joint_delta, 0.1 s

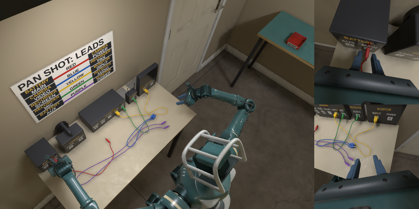R joints 144 82 -117 122 -80 71 16, 434 -304 159, 55 26 -79, 43 -90 0, 38. L joints 93 54 -87 59 -95 58 6, 677 455 57, 62 0 -79, -1 -100 0, 27. Torso joints 255. Base. Camera 90 465 1316, 30 -46 -83, -74 -67 10

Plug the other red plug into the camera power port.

R500500500500500500500500 L536560503610480545555500 B500500500
